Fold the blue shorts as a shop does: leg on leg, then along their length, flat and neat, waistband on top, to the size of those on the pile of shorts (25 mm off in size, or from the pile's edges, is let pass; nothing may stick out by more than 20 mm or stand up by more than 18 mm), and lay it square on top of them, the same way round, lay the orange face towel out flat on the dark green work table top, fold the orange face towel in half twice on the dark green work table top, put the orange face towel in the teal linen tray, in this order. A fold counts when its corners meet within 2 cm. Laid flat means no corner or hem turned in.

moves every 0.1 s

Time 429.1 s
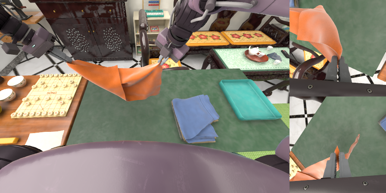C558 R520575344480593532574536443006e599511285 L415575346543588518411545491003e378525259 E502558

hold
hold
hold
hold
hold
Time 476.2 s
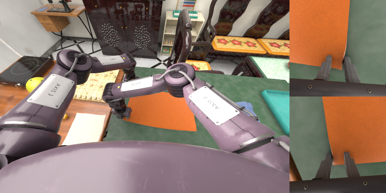C558 R468663309504600497598495479026e531561304 L480663372509600498403509521025e442557314 E502558

R500501499500499500495 L500500498501500500495
R501501499 L501500498
hold
hold
hold
hold
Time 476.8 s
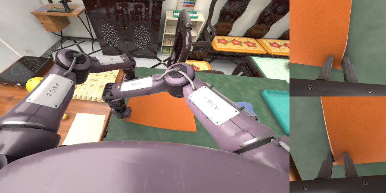C558 R468663309504600497598495480021e531561304 L480663371509600499403509521021e442556314 E502558

R501501499500500501495 L501501498500500501495
hold
hold
R501501499500500500500
hold
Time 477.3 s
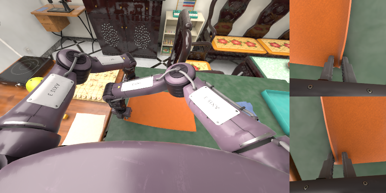C558 R468663309504600497598495479017e531561304 L480663371508600499403508521016e442556314 E502558

L501501498
R501501499500500500495 L501501498500500500496
hold
L501501498
hold
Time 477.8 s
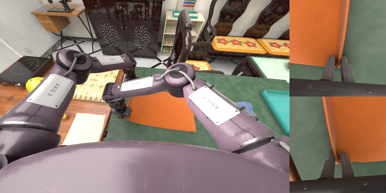C558 R468663309504600497598495479013e531561304 L480663371509600499403509521012e442556314 E502558

L501501498
hold
R501501499500500501497 L501501498499500500497
R501501499500500501505 L501501498499500500497
R502501499
hold
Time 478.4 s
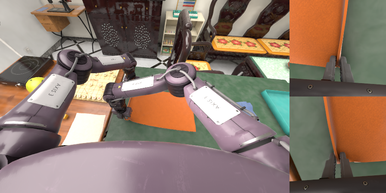C558 R468663309504600497598496479009e532561304 L480663371509600498403509521009e443557314 E502558

hold
R502501499500500500505 L500502498501500501497
L501501498
L501501498500500500500
hold
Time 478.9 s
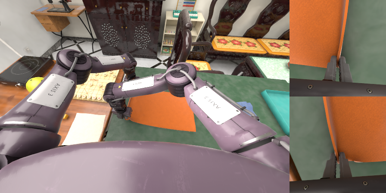C558 R469663309504600497598496479007e532561304 L481663371509600499403509521006e442556314 E502558

R503501498500500500505 L501501498500500500497
R503502498 L502501498
R503502499500500499505
hold
hold
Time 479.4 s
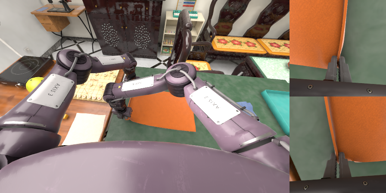C558 R469663309504600497598495479005e532561304 L481663371509600499403509521004e443556314 E502558

L501502498500500500505
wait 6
R503499499 L503499498
R505496499501500501500 L504496498500500501500
R507492499501500502505 L506492497501499501500
R508489499501500501500 L507487497502499501500
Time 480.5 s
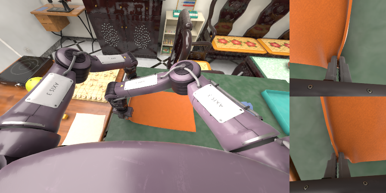C558 R471661309503600498598497479004e535560305 L483661370508600500402508520004e442555313 E502558

R509487498501499501500 L508485498503500501500
R510486497502499502505 L510485497503500500500
R515485497 L514484497503500500500
R518484496500500502500 L518483496503500501500
R520482496500500503500 L521482495503500501500
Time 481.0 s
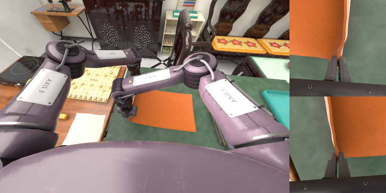C558 R478653308499600500598501480003e545556308 L490652370507600505402506521004e441550314 E502558

R522482495 L521482494504499500500
R522482495501500502500 L521482494504499500500
R522482495501500502500 L521481495504500500500
R521482496500499502500 L521482495503500501500
R521483496500499502500 L521482495503499501500
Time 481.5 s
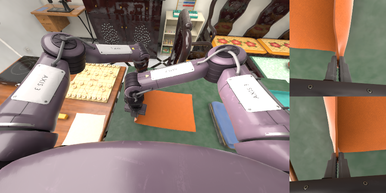C558 R490643306495600501598505480003e560550310 L501643367507599512402504520004e444544314 E502558

R521483496500500502500 L521483494504499500500
R521482496500500502500e527487496 L520482494504500500500
R522482496500500502500e527481495 L521481495504500500500e514490498
R522482496500500502500e526477493 L521481495503500500500
R522481496500499502500 L521481496504499500500
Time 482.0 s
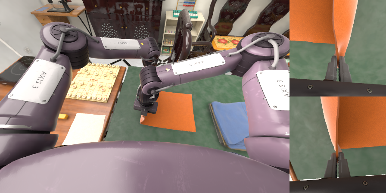C558 R501633304491600502598509480003e575541307 L512633365507598519402503520004e449539313 E502558

R521482495 L521483496504499500500
R521482496501500501500 L521482495504500500500
R521482496501500502500 L520481495504500500500
R520482495 L520481495504500500500
R519482495500500501500 L520482495503499500500
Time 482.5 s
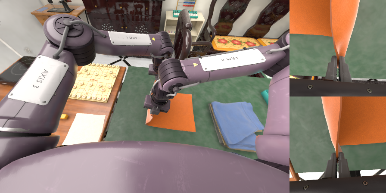C558 R513623302488599503597513481003e590536301 L524623363506596526402501519004e456534312 E502558

R516486496500500501500 L516486496503499500500
R512490497 L511490497
R505494497 L505495498501500500500
R500498499500500500500
hold
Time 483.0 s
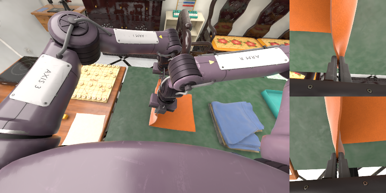C558 R517620302487599503597514481003e597534297 L528620362506596528402501519004e460533311 E502558

hold
hold
hold
L498499499
R498499499
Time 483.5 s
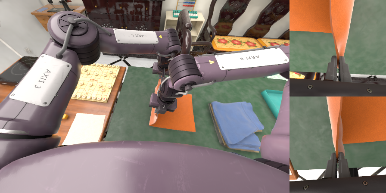C558 R517620302487599503597514481003e597534297 L528620362506596528402501518004e460533311 E502558

hold
hold
hold
hold
hold
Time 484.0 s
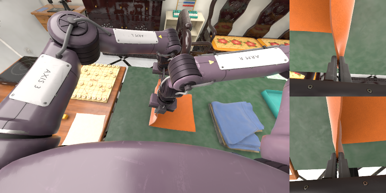C558 R517620302487599503597514481003e597534297 L528620362506596528402501518004e460533311 E502558

hold
hold
hold
hold
hold
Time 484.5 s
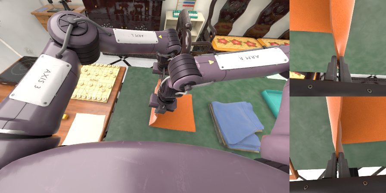C558 R517620302487599503597514481003e597534297 L528620362506596528402501519004e460533311 E502558

hold
R502499498 L502500498
R507499497 L506500497501500499500
R512499497 L511499497
R515499497500499500500e515499488 L514497496501500499500
R516499496 L516497496501500499500
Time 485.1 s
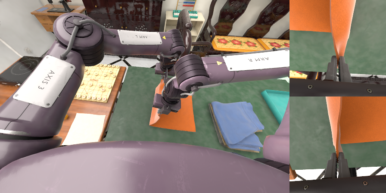C558 R522619301487599503597514482003e602534293 L533619362507595529402502518004e463533310 E502558

R515498496 L516497496501500498500
R515497496 L516497496501500498500
R515498497 L514497496
R512498497 L512497496501500499500
R509499497 L508498498
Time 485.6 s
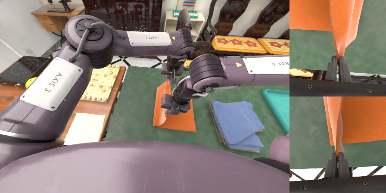C558 R530618300486599503597514482003e610534286 L541618360509595530402504518004e469534308 E502558

R504499498 L503499499501500499500
hold
hold
hold
hold
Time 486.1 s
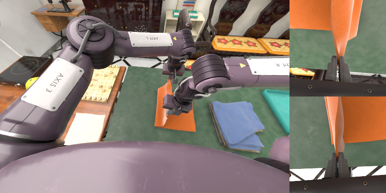C558 R532618299487599503597514482003e611534285 L543618360510594531402504519004e470534308 E502558

hold
hold
hold
L498499499
R497499499 L497499499 B500499500
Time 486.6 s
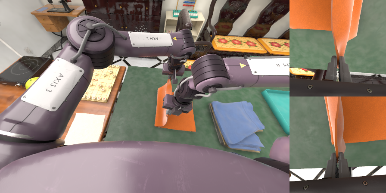C558 R532618299487599503597514482003e611534285 L542618360510594531402504519004e470534308 E502558

R495499499 L495499499 B500497499
R494499500 L493499499 B500496498
R494500500 L492499499 B500495498
R492500499500499500500 L491499500 B500494498
R490499499 L489499500500499500500 B500493498
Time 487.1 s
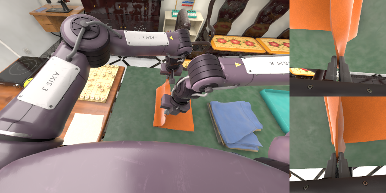C558 R529618300487599502597514482003e609534287 L540618360510594531402504519004e467533309 E502558

R489499500 L487499500 B501492497
R488499500501499500500 L486500499500499500500 B501490496
R486499500 L485500500 B500489496
R485499500500499500500 L484499500 B500489496
R484499499e486496510 L482498499500499500500 B500488495
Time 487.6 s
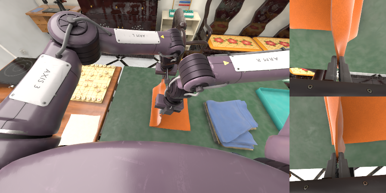C558 R522618300487599503598514484003e602533293 L532618361510594532402504517004e459532311 E502558

R483500499500499500500 L480499500e486496502 B500487495
R483500500 L480500500500499500500 B500486495
R482499500500499501500 L480499500500499500500 B501486495
R481499499 L479499500500498500500 B501485494
R480499499500499500500 L478499501 B500484494
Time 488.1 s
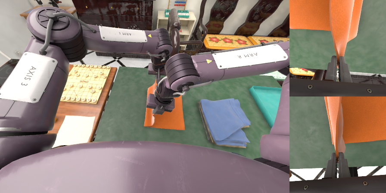C558 R513618300486599502598514486003e594532298 L521618362509594532401504515004e450531312 E502558

R480500499500498500500 L477499500500499500500 B500484494
R480499499 L477499499500499500500 B501484494
R479499500501499500500 L476499499500499500500 B501483494
R479499500 L476500500500499500500 B500483494
R480499499500499500500 L477499499500498500500 B500483493
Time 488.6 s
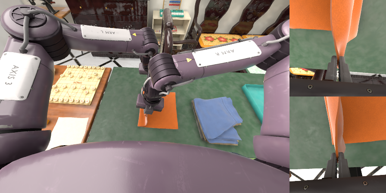C558 R502618300486599502598514488003e582532303 L509618362509594532401505513004e439530311 E502558

R480499498500498500500 L477499498 B500483493
R480500498 L477499499500499501500 B500483494
R480500499500499500500 L477499499500499501500 B501484494
R480499499500499501500 L477499499500498500500 B501484494
R480499499500499501500 L478500500e484498495 B500484494
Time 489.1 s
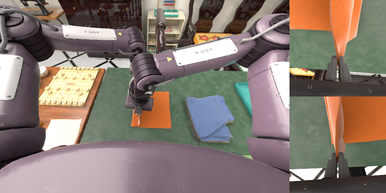C558 R491618301486599501599514490003e571532307 L497618362507594532401504510004e428530309 E502558

R482500498500498500500e482498502 L480500499500499500500 B500485494
R483499497 L481498498 B501485494
R483499498 L480499498500499500500 B501486495
R484499499500499500500 L481500499 B500487495
R485499499 L483500499500499500500 B500487495
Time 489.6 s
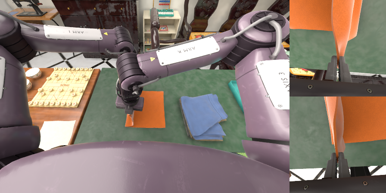C558 R482618300487599501599513493003e561531307 L486618362507594532400505508004e419529306 E502558

R486499498501499501500 L485499498 B500488496
R488500498 L487498498500499501500 B500489496
R489500499500499500500 L487499499 B500490496
R490499498 L488500498500499500500 B500491497
R492499499 L490500498 B500492497
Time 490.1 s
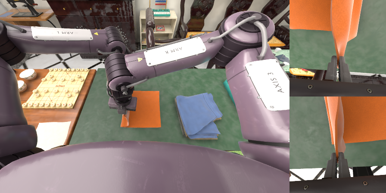C558 R475618300487599501599513494003e555531308 L478618362506595532400504507004e414529303 E502558

R493500499 L491499498 B501493497
R494500498 L493499499 B501495498
R496499498 L495499499500499500500 B500496499
R497499499500499500500 L497499499 B500497499
L498499498
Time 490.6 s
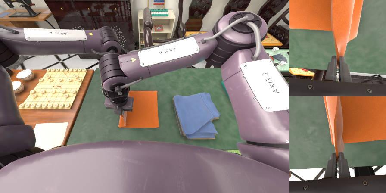C558 R472618300487599501599513495003e552532307 L474618361506595532400505506004e410529302 E502558

R500499499 B500499500
hold
hold
hold
hold
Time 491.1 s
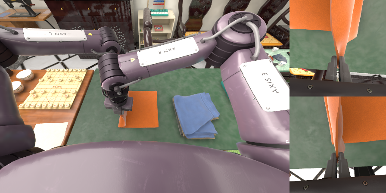C558 R471618300487599501599513495003e551531307 L474618361506595532400505506004e410529302 E502558

hold
hold
hold
hold
R505503499 L504502499500500501500
R509506498500500501500 L509507499
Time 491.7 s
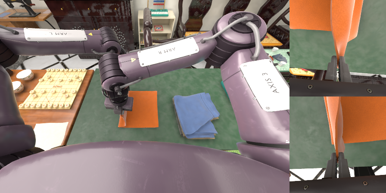C558 R472618300487599501599513495003e552532308 L475618361506595532400504506004e411529302 E502558

R514510498500500502500 L514511499499499502500
R517513499501500502500 L518513499499499503500
R519515499501499502500 L520513499499499504500
R519516498500499502500 L519513500499499504500
R519515498500500502500 L518514500499499503500
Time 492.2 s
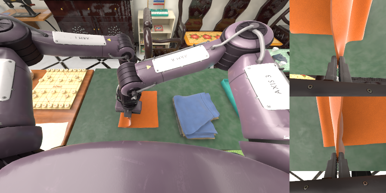C558 R480626299483599501599517496003e561536309 L483626362500595530400499504004e422532308 E502558

R520515498501500502500 L518515500498499503500
R519515499501499502500 L518515499498499503500
R519515499500500502500 L517516498499499503500
R519515499500500503500 L517515499500499503500
R519515498 L518514500500499503500
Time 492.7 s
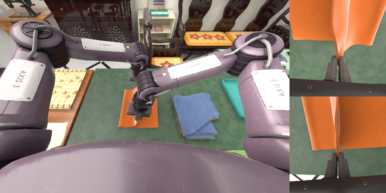C558 R491635299479598502598521497003e574542308 L493635362494596527400493502004e436538312 E502558

R519515498501500502500 L519514499499500503500
R518515499501500503500 L519514499500500503500
R518515499500500503500 L518514498500500503500
R517515498500500503500e523507492 L517514498500500503500
R517515498500500503500 L517515498500500503500
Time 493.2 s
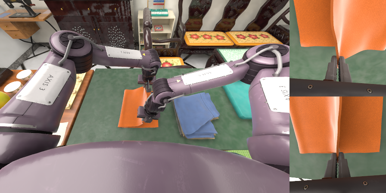C558 R500643299475597502597526497003e585547304 L502643362489596526401488502004e451544314 E502558

R518515499500500503500 L517515498500499503500
R518515499500500503500 L518515499500499502500
R517514499501500503500 L517514499500500502500
R513511498 L513511499501500502500
R509508499500500501500 L508508499501500502500
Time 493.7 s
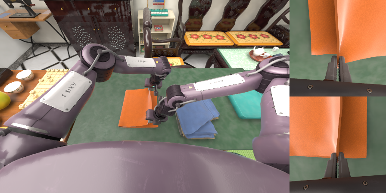C558 R509651299470595503595530497003e597551299 L512651361484595525401483501004e465551311 E502558

R504504499 L503504500
hold
hold
hold
hold
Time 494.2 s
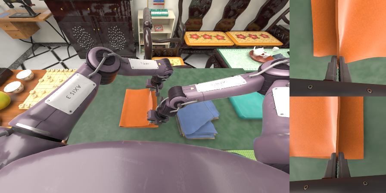C558 R511652299469595502595531497003e599552298 L513652362483595526402482501004e468553310 E502558

hold
R501500499500500501500 L501500498
R503502499 L503502498500500499500
R505504498501500502500 L505504498
R507505498501500502500 L507505498500500498500
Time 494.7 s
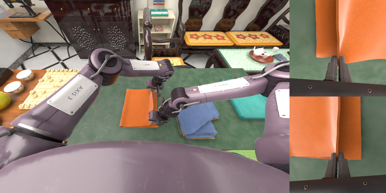C558 R512653299468595503595532497003e601553296 L514654362484595526402483501004e469554310 E502558

R508505498500500502500 L508506498
R507505498500500502500 L508506498500500498500
R507506498500500502500 L508505498
R507506497500500502500 L508505498500501498500
R508506497501500502500 L509505498
